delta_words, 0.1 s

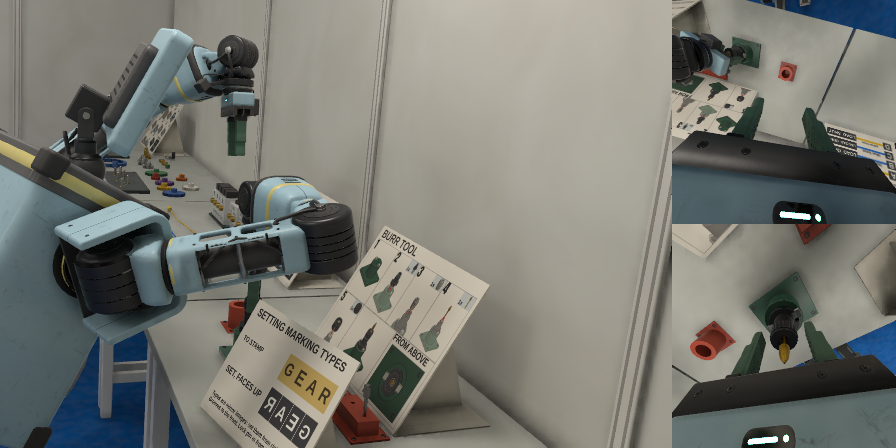R -117 507 1494, 0 100 0, 3 0 -100, 55. L -195 242 1716, 6 99 -15, -36 17 92, 55. Camera 634, 2 22 98, 100 -9 0

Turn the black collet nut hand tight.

R up 8 tipaway 0
